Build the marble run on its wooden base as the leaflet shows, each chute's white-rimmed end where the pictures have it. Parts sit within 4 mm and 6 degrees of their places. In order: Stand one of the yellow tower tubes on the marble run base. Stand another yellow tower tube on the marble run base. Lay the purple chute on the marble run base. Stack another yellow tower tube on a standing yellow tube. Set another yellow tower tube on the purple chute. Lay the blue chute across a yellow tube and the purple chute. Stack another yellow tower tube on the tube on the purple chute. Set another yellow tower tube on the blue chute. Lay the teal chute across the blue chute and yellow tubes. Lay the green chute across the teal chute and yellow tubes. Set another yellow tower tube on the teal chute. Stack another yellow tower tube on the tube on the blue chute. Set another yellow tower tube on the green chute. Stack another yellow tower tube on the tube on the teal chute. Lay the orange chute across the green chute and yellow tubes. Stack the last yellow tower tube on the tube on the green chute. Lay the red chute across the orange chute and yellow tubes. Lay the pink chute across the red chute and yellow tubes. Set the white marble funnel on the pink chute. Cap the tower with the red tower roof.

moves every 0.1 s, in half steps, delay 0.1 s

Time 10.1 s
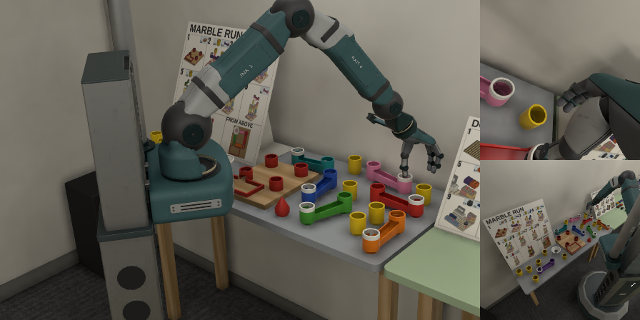C524 R610686643500600498593501536066t515506624i521588625m504588625e524571607

R531536533
R522528522502500498500
R513516511
hold
hold
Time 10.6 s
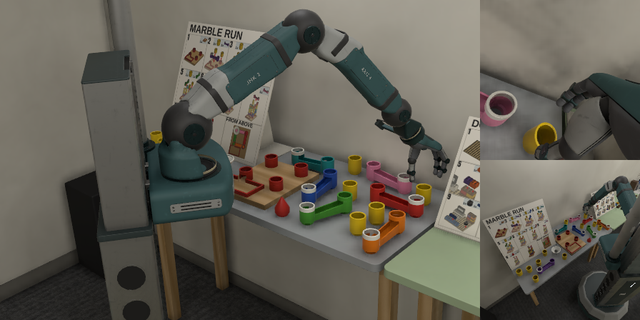C524 R615693650500600500593500537066t515506624i521588625m504588625e530581612

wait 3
R500506498
hold
R500506500
hold
hold
R498520496t500505500i500495500m500495500
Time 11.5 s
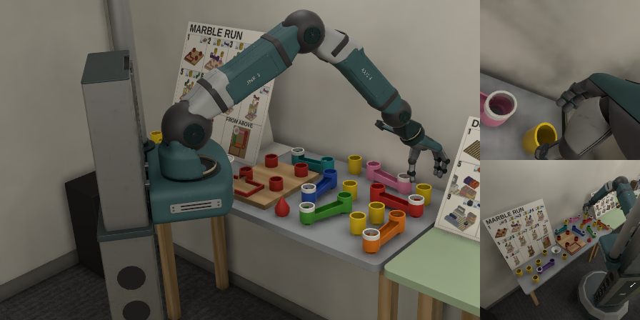C524 R616693650500600500593500537066t515506624i521588625m504588625e530581612

R497534490
R499542492t500503500i500498500m500499500
R502538496t500507500i500496500m500498500
R500530498t500505500i500495500m500495500
R500518498t500510500i500489500m500489500
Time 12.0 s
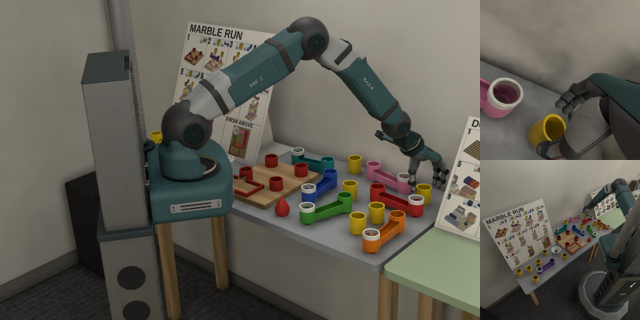C524 R616701649500600500593500537055t515513624i521582625m504584625e532585612

R498510498t500510500i500489500m500488500
R498506500t500502500i500498500m500500499
R500506500t500507499i500496499m500499499
R500506500t501511498i500494499m500498499
Rt501513498i500492499m500495500
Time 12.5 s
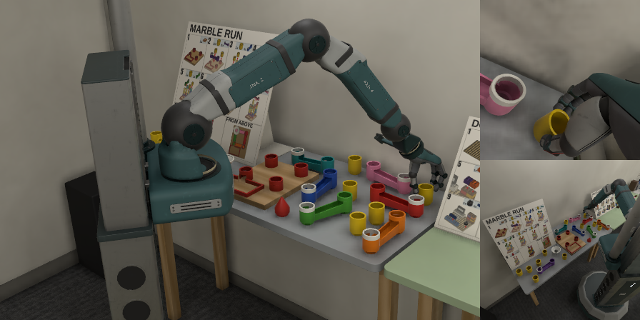C524 R615702649500600500593500536038t515522624i521573625m504575625e533587613

Ri500492499
Rt501511498i499492499m500495499
Ri499491499m500494499
R500502500t501512498
R498488504i500492498
R491470509
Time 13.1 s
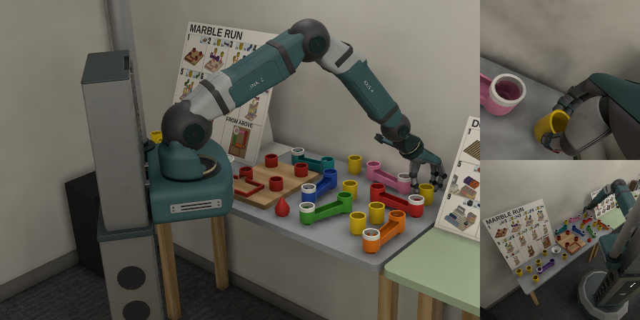C524 R615702649500600500593500536034t516523624i521571626m504573625e533587613

R476454516500496502500
R461448524498494504500t500511498i500494499m500496499
R442450534498490504500
R427456545498486504500
R418464552498486504500
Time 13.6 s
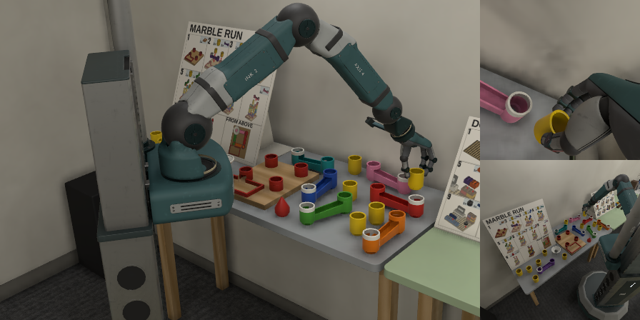C524 R607690654499600499591502541034t515523624i521571625m504573625e526576613

R414470555500484504500
R411478557500484502500
R411482557500482500500t501510498m500497499
R409486557500482500500i499494499
R408490557500482500500
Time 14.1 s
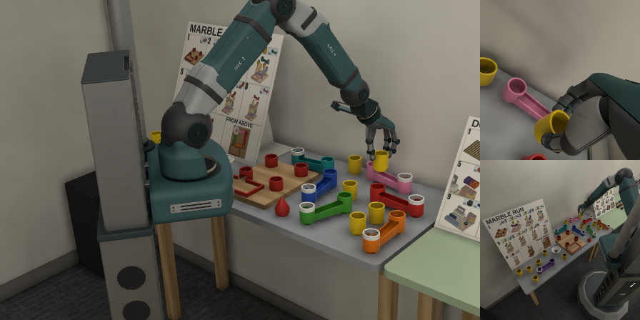C524 R585682667498600498584503554034t515523624i521571625m504573625e513564617

R408494557502482500500
R407498559502480500500
R405500558500478500500
R406500556500478500500
R408502557502480500500
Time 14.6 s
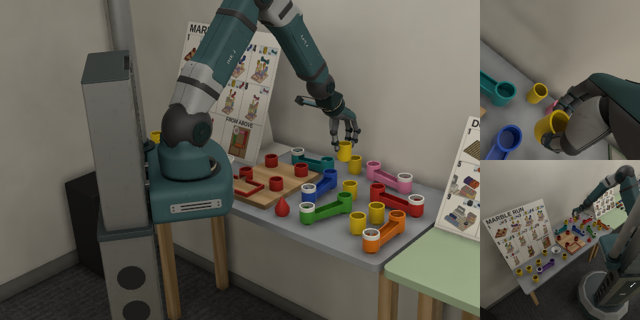C524 R561679681499600498573502568034t515523624i521571625m504573625e501559621

R412502555502480500500
R422504552502482500500
R435508545502484500500
R450520535502488500500
R461532526500490500500
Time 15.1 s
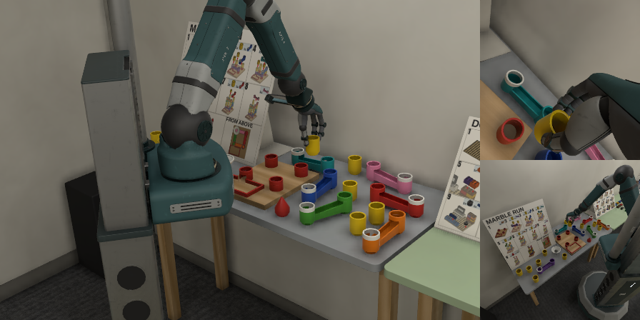C524 R540679694500600499560500580034t515523624i521571625m504573625e493557626

R476536516
R489532507
R496520502
hold
hold
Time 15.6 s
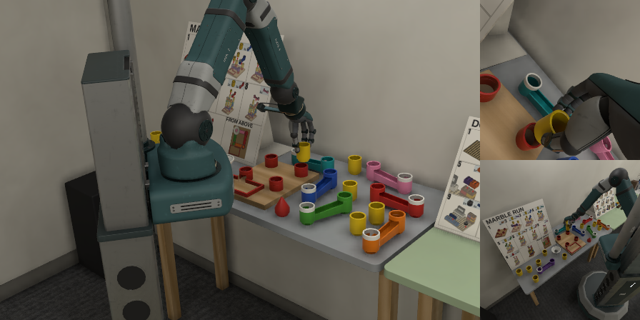C524 R534686697500600499556500583034t515523624i521571625m504573625e493560631

hold
R494508499502500500500
R490510497
R492518497
R498524498
R500524498
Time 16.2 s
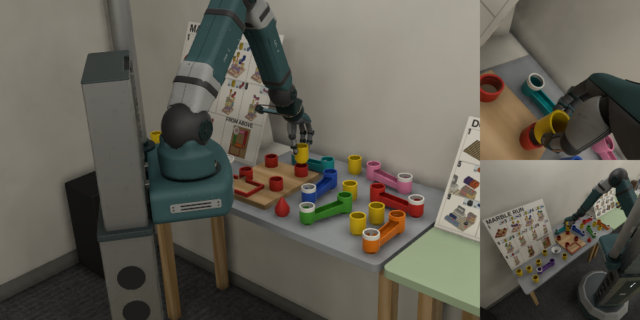C524 R533687697500600500556500583034t515523624i521571625m504573625e493561632

R500518500
R500516500
R500516500t499508498i500495499m501497499
R500512500t500503500i500498500m500499500
R500508500t500499500i500501500m500501500
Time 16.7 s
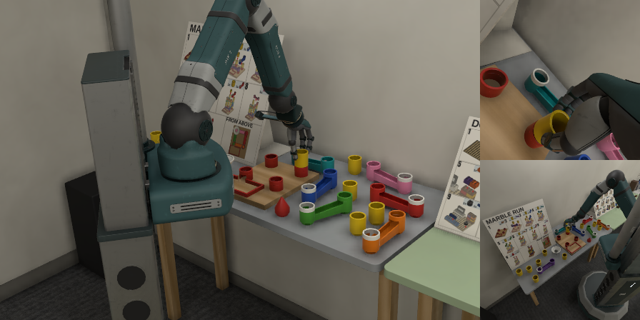C524 R533692697500600500556500583034t515523624i521571625m504573625e495563634

Rt500497500i500504500m500503500
Rt500495500i500505500m500506500
Rt500488500i500511500m500510500
Rt500491500i500508500m500506500
hold
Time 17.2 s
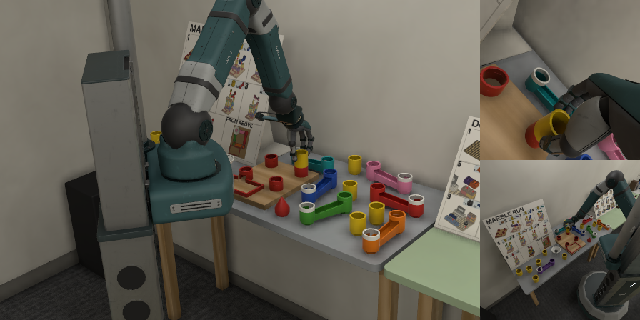C524 R533692697500600500556500583046t515517625i521577626m504579625e495564635

Rt500499500
R498496500
R494478503500498500500
R479468510500496500500
R460472516500494502500
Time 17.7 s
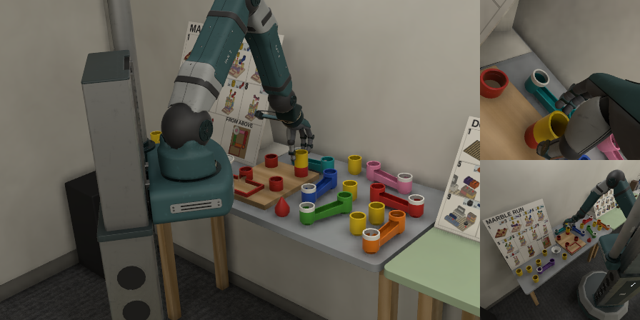C524 R532690697500600500556500583056t515511625i521582626m504582625e494562633

R439482522500490504500
R416494529499486506500
R400500536501484506500
R395502537501484506500
R395500539502482504500
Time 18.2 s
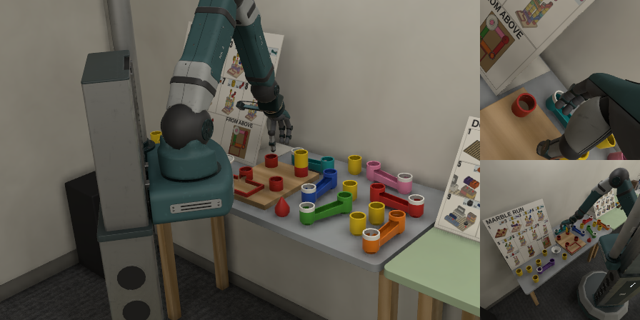C524 R515685703497600500547501588056t515511625i521582626m504582625e485558633

R395500543502482504500
R394502547503484506500
R398506553503484506500
R399510558502484504500
R401514560501484506500
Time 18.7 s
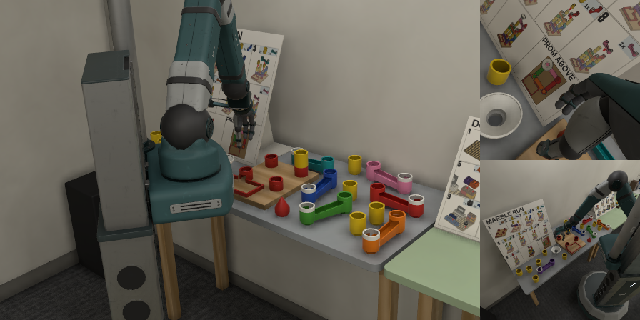C524 R488685715493600501533501594056t515511625i521582626m504582625e474559638

R405514564503486506500
R407514563503488506500
R409514563504488504500
R409514565504488504500
R411514563501490506500
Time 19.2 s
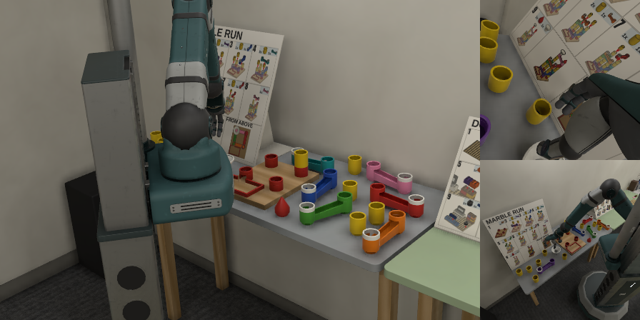C524 R464687731488599501521501598056t515511625i521582626m504582625e465566647

R413514559501492506500
R422516554504492504500
R435516547504494504500
R448516537504496504500
R463512526
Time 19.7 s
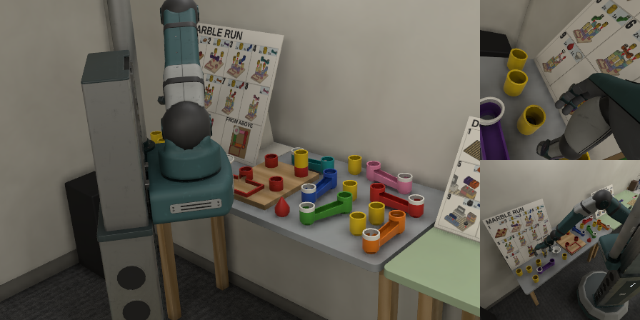C524 R442690746484599501513501599056t515511625i521582626m504582625e456576655

R476508516502498502500
R489506505
hold
hold
R500502500
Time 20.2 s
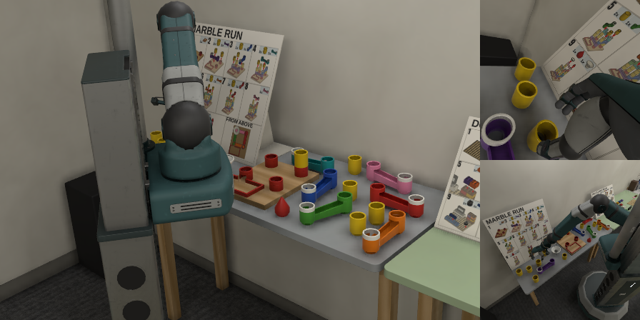C524 R437692750483598502511500599056t515511625i521582626m504582625e453579657

hold
R500504500
R500520500
R500536502
R500544502
R500544500t500504500i500496500m500496500
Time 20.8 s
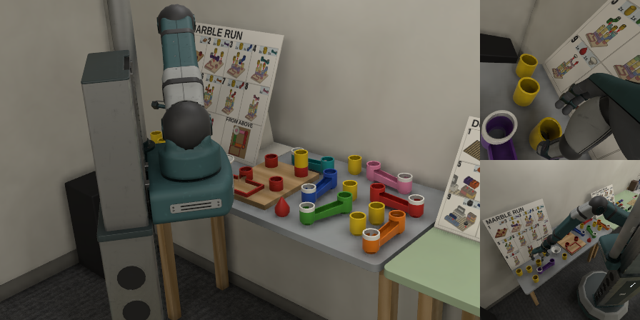C524 R437696750483598502511500599056t515511625i521582626m504582625e453582658

R500532500i500498500m500499500
R500522500i500497500m500497500
R502512500t500506500i500496500m500493500
R502508500t500504500m500498500
R500508500t500502500m500497500
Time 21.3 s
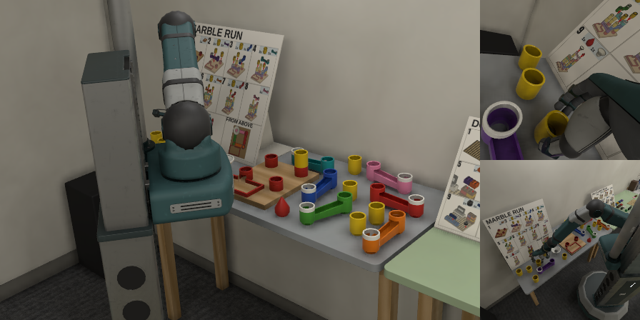C524 R437702750483598502511500599045t515517625i521578626m504577625e453586661

R500508498t500504500i500495500m500495500
Rt500504500i500494500
Rt500505500i500494500m500495500
Rt500502499i500499499m500499499
Rt500507498i500497499m500498499
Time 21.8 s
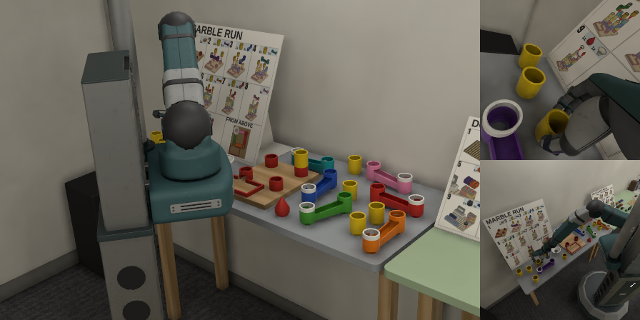C524 R437702750483598502511500599037t515520625i521572626m504572626e453587661

R500502500t501512498i500494499m500497499
R502486498t500509498i500495499m500497499
R507468495i500494499m500496499
R520454482500504500500t500508499
R535446472500506500500
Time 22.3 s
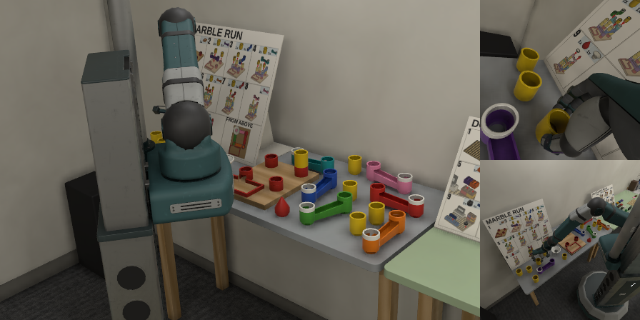C524 R438698749483599502512500599036t515521624i521571625m504572625e453584660

R553446457500508500500t501509499
R566450447498512500500t501511498i499494499
R579458442498514500500t501512498i499493499m501495499
R587466443500516500500t501513498
R590474445500516500500
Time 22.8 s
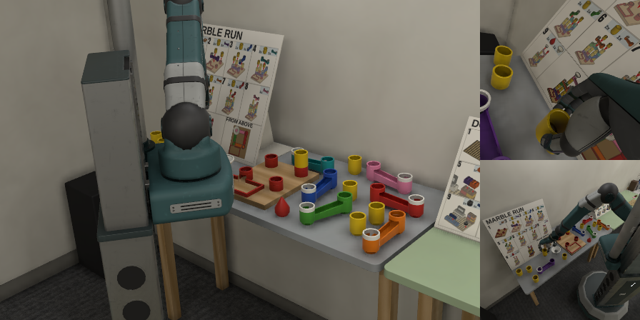C524 R454684737483598504522500598035t515522624i521571625m504572625e460568649

R592480445500518500500i500492498
R594486446500520500500
R596490446498520500500
R600494450498520500500
R601496456498522500500t502511498i500494499
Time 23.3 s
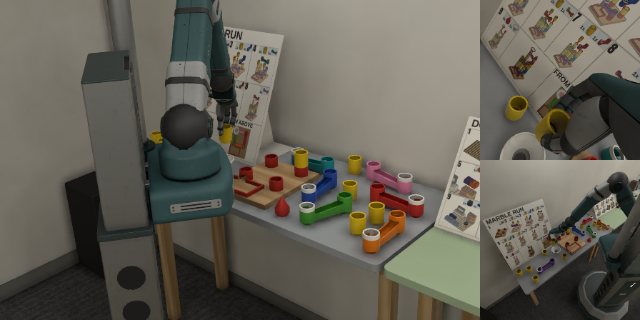C524 R478678723484598508539499592035t515522625i521571625m504572625e469559639

R603500463498522500500
R604504469498522500500
R594510482498518500500m500496499
R581516497500514498500
R564530503500510498500
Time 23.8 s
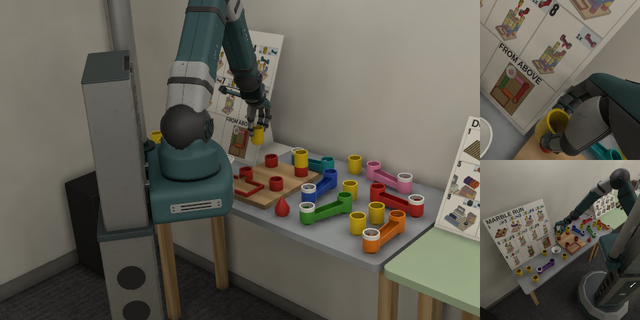C524 R503678716485598509555501583035t516521625i522571625m504572625e479557634

R546538503500508500500t501510498i499494499
R526540501t500507498i499496499m500497499
R512534499
R506522499t500508498
Rt501509499i500495499
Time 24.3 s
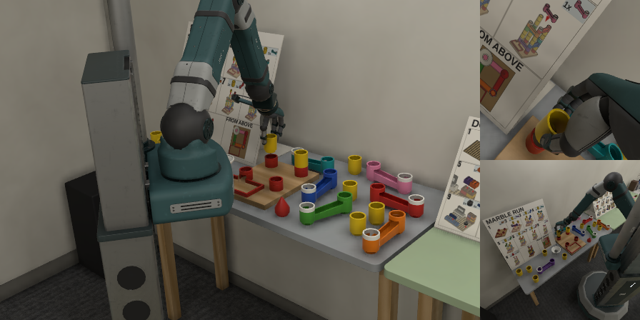C524 R511687717486598510559501581036t516521624i521571625m504572625e485563640

R500504498
hold
R500504500
R500510500500496496500
R498516500499492494500
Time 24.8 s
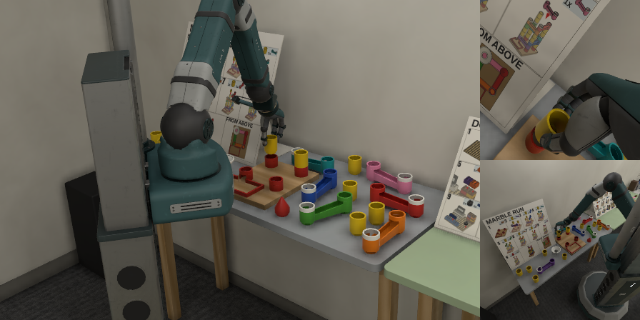C524 R512687717486599510559500581035t516521624i521571625m504572625e485564640

R498522500498494496500
R498526500
R500524500
R500518500t500507498i500496499
R500512500t500503500i500499500m500499500
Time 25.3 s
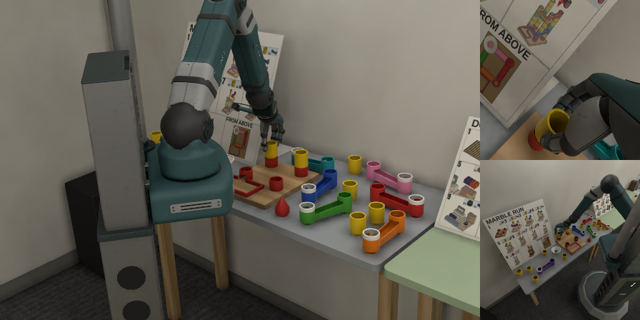C524 R511692717488599509556499583035t516521624i521571625m504572625e486567643

R500508500t500499500i500501500m500501500
Rt500497500i500503500m500503500
Rt500495500i500505500m500505500
Rt500490500i500510500m500510500
Rt500492500m500508500
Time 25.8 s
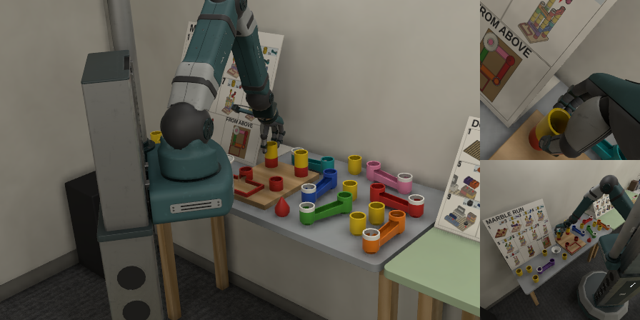C524 R511693717488599509556499583041t516518624i521574625m504575625e486567643

Rt499495500i500505500m500505500
hold
R500496498500498498500
R496478498498496498500
R491464493494490495500
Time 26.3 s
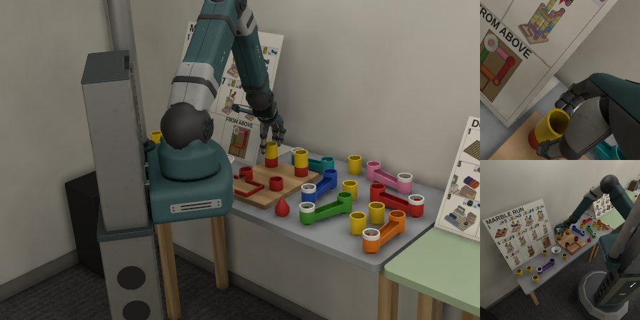C524 R511692717489599509555499583057t515511625i522582625m504582625e486567643

R481458486489480491500
R472462481485470486500
R462470478480460482500
R454480479478450480500
R447490484476444477500
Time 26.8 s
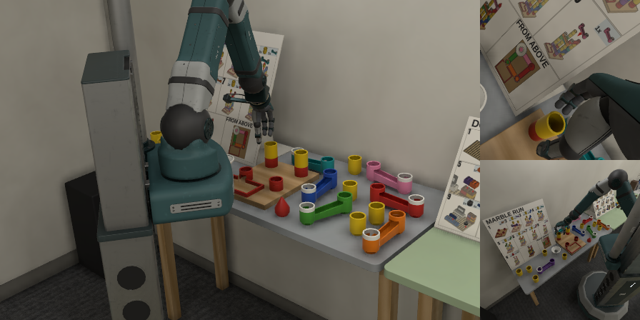C524 R505681712501600495532505595057t515511625i522582625m504582625e481559636

R443496492478440478500
R440502500480438478500
R439504506480438478500t500492500i500509500m500509500
R441508508482438480500t501483500i500521500m500521500
R441510510482438480500t501483500i499518500m500521500
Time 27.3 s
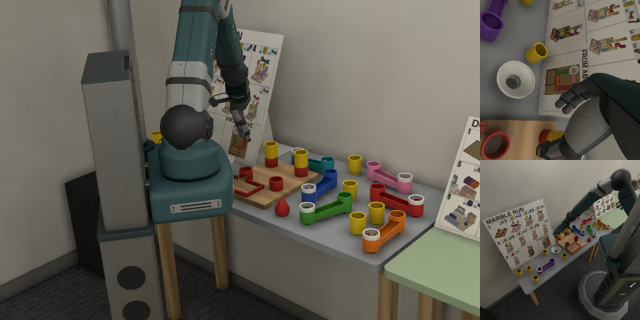C524 R491680710529595485479522595065t515507625i522586626m504587626e474557635

R438508512484438480500t500486499
R439508510484438482500i500504499
R441508510486436482500
R443508510486436482500
R443506510486436484500
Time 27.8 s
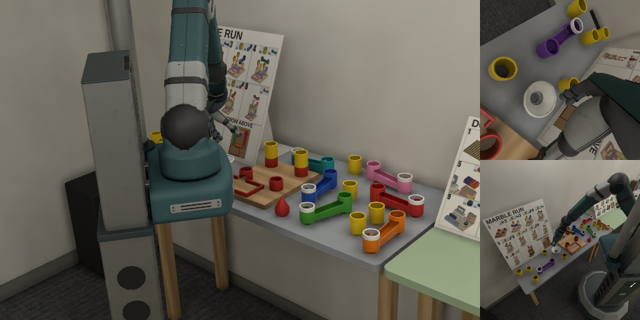C524 R477681713552586496436541565096t515490624i521604625m504605626e467559639

R443506510484436484500
R442508512486436484500
R444508512485436486500
R444510512483436488500
R444510512483436488500
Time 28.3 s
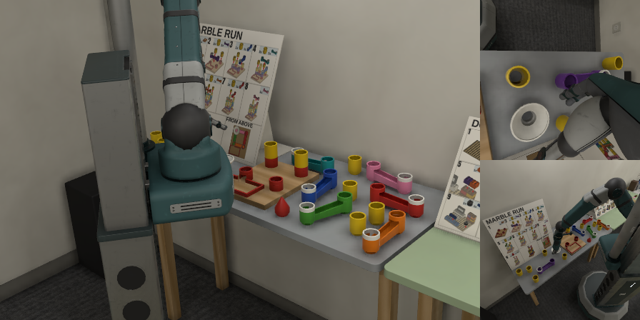C524 R463682717559578518419558513096t515490624i521604625m504605626e459562643

R446512514483436490500
R450510515485438490500
R456512513485444492500
R463512512487452495500
R470512513488460497500
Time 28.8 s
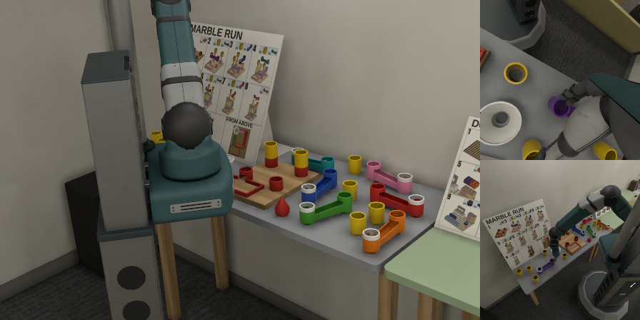C524 R449684721550578538432562461096t515490624i521604625m504605626e452568648

R477510512490468497500
R481508508494478499500
R487508505496486500500
R494506501
R498504500500498500500
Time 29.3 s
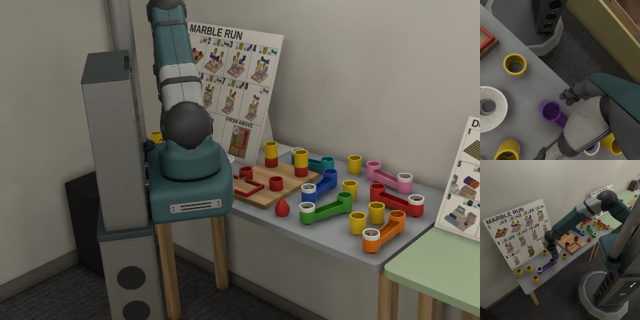C524 R444685724542580543444560443096t515490624i521604625m504605626e449572651

R500504498
hold
R502510500
R504526500
R502542498
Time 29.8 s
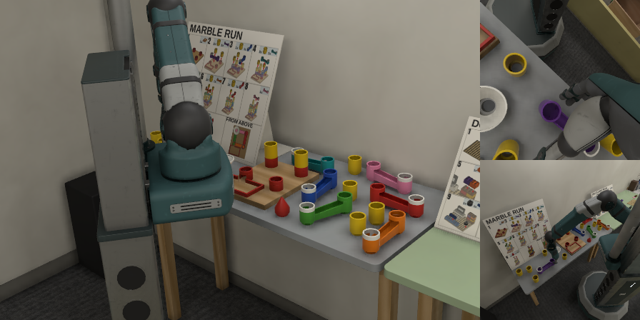C524 R444686723542580543444560443096t515490624i521604625m504605626e449572651

R500552498
R498552500
R500546500
R500538498
R500526498
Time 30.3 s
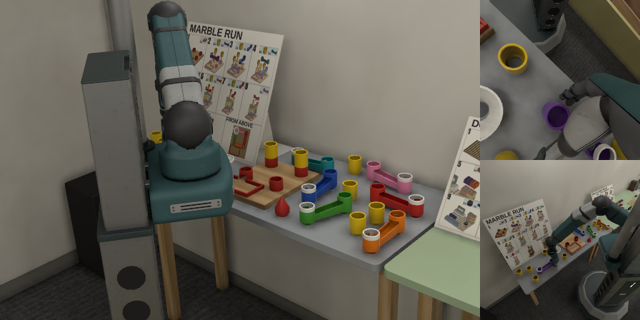C524 R444698723542580543444560443096t515490624i521604625m504605626e448579656

R504514502
R509506511500496500500
R516504516500490500500
R520506520500478500500
R522504524500470500500
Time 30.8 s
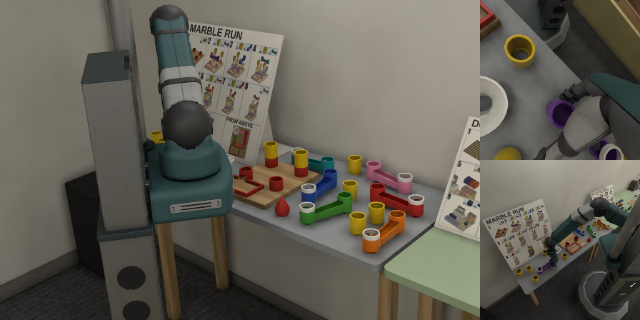C524 R446700726539580545448560440096t515490624i521604625m504605625e449581657

R521504528500466500500
R519504532500464500500
R515504534500466500500
R513504532500468500500
R509504527502472500500
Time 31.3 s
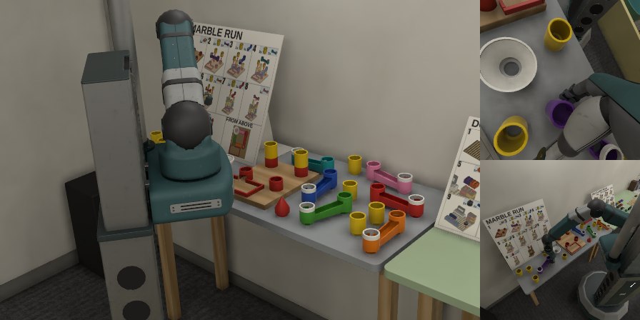C524 R450700734524580555469560426096t515490624i521604625m504605625e452585660

R506504523502478500500
R504504517500484500500
R503504510500488500500
hold
hold
